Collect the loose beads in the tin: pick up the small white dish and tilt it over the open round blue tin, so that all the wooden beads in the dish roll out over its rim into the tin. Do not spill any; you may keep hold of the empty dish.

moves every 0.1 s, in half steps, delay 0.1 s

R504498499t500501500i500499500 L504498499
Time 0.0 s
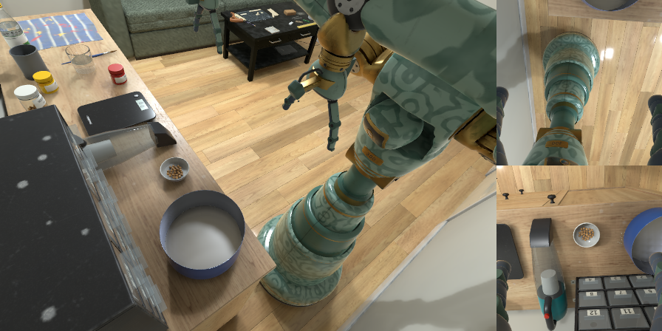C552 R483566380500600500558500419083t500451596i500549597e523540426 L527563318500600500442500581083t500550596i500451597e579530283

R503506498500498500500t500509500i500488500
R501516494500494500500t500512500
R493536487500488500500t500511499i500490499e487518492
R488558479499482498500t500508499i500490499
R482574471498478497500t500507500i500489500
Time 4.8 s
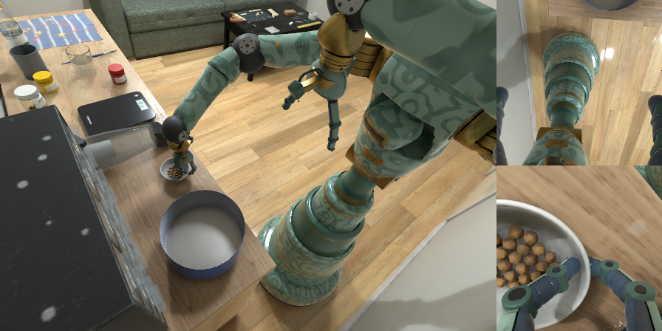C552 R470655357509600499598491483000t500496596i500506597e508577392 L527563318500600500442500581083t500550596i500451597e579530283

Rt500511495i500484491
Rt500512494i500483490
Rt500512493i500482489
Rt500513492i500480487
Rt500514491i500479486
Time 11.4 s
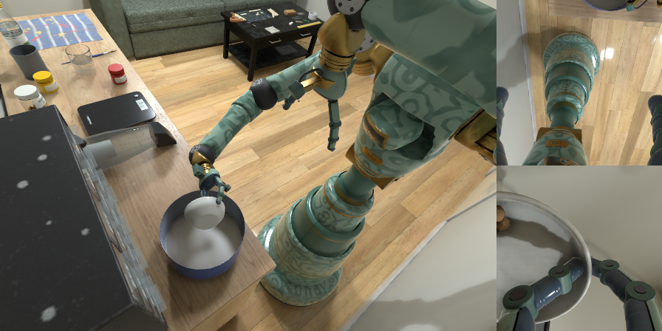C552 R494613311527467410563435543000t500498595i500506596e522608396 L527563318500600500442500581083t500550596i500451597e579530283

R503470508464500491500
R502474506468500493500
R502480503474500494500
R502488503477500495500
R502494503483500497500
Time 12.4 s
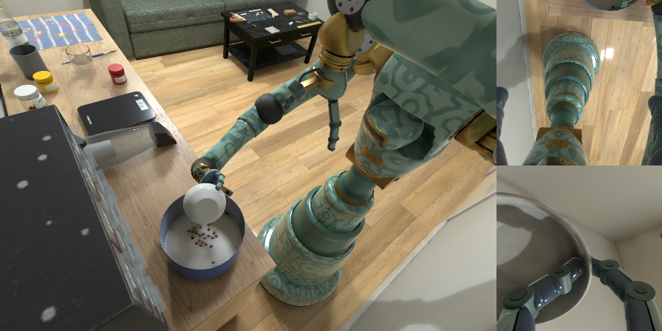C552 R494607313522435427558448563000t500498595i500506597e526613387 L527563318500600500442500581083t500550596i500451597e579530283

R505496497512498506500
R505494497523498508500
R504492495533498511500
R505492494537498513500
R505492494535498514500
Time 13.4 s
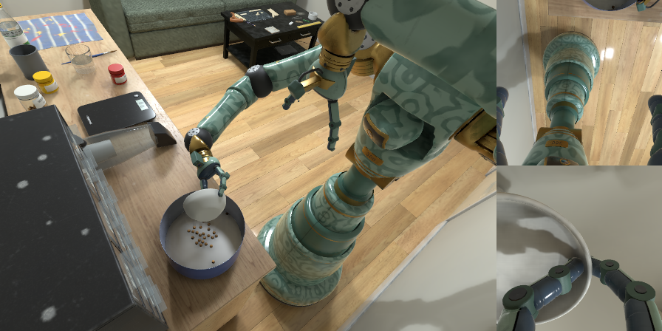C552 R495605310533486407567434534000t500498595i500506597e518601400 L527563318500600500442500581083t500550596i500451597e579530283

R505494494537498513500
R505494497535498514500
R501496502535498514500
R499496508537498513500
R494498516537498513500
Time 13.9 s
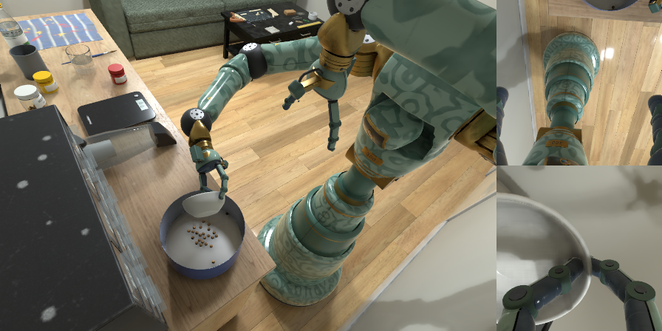C552 R495605309534521408575435513000t500498595i500506597e512588403 L527563318500600500442500581083t500550596i500451597e579530283

R489500523537498513500t500523482i500465463
R487500529535498512500
R484500533535496512500
R482502537537496513500e493456497
R482504540537498513500
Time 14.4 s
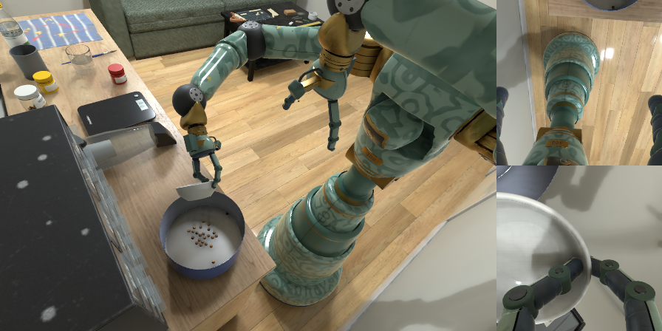C552 R491606317532554422582443494000t500498595i500506596e509576405 L527563318500600500442500581083t500550596i500451597e579530283

R480502544537498513500
R479502547537498513500
R478504545537498513500
R480504544537498513500
R481504543537496513500
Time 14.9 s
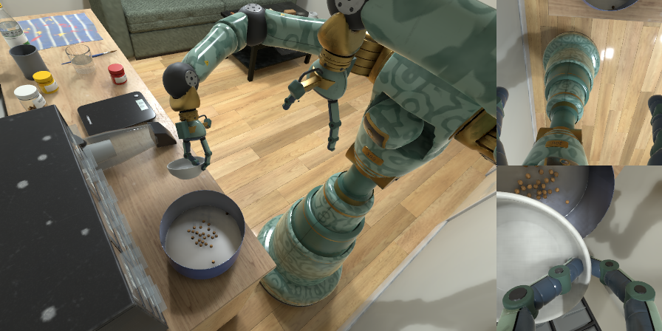C552 R484608329525580446588458479000t500498595i500506597e508567405 L527563318500600500442500581083t500550596i500451597e579530283

R482504540535496514500
R484504536535498514500
R488504531537498513500
R490504524535498512500
R493504517534498513500
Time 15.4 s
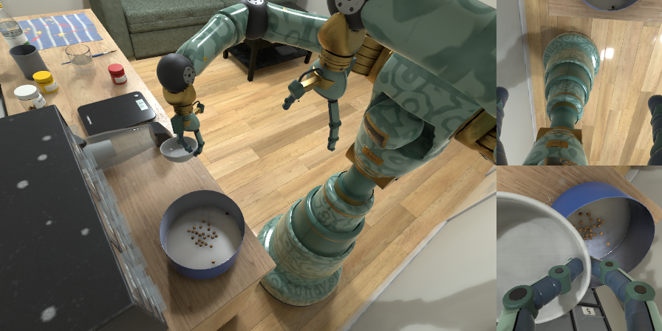C552 R479610340515596476593478470000t500498595i500506597e508562403 L527563318500600500442500581083t500550596i500451597e579530283

R497504512531498512500
R500502507523498508500
R504500502513500505500
hold
hold
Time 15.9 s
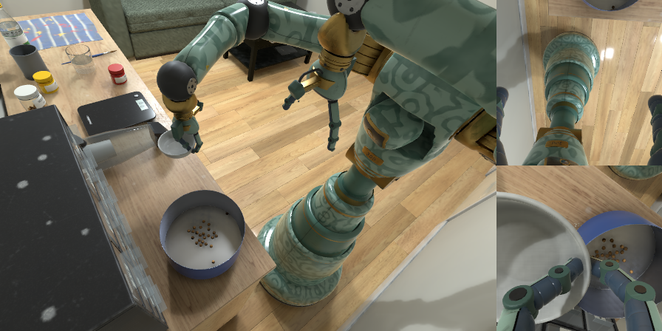C552 R477612342508600497594492468000t500498595i500506597e507559398 L527563318500600500442500581083t500550596i500451597e579530283

R503498500
hold
hold
hold
hold
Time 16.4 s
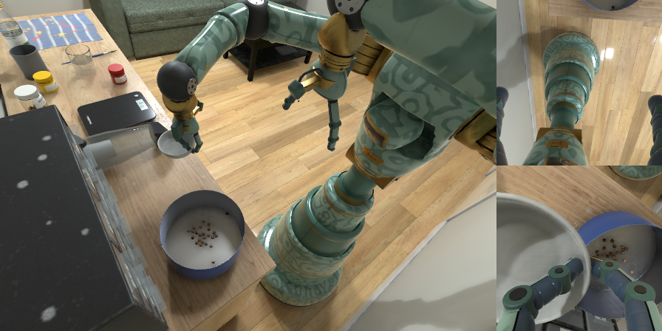C552 R477612343508600497594492468000t500498595i500506597e507559397 L527563318500600500442500581083t500550596i500451597e579530283

hold
hold
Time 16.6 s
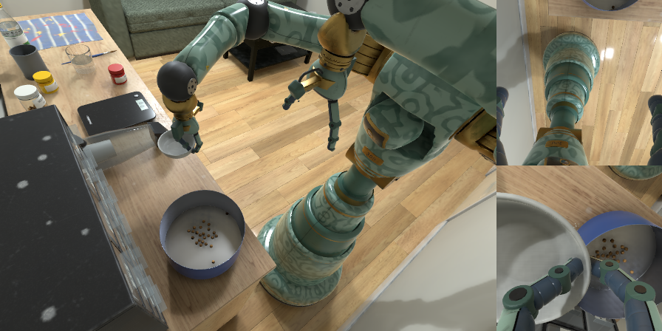C552 R477612343508600497594492468000t500498595i500506597e507559397 L527563318500600500442500581083t500550596i500451597e579530283

hold
hold
hold
hold
hold
hold
hold
hold
hold
hold
hold
hold
hold
Ri500465462
hold
hold
hold
hold
hold
hold
hold
hold
hold
hold
hold
hold
hold
hold
hold
hold
hold
hold
hold
hold
hold
hold
hold
hold
hold
hold
hold
hold
hold
hold
hold
hold
hold
hold
hold
hold
hold
hold
hold
hold
hold
Rt500522483i500465461
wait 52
Ri500466460
hold
hold
hold
hold
hold
hold
hold
hold
hold
hold
hold
hold
hold
hold
hold
hold
hold
hold
hold
hold
hold
hold
hold
hold
hold
hold
hold
hold
hold
hold
hold
hold
hold
hold
hold
hold
hold
hold
hold
hold
hold
hold
hold
hold
hold
hold
done
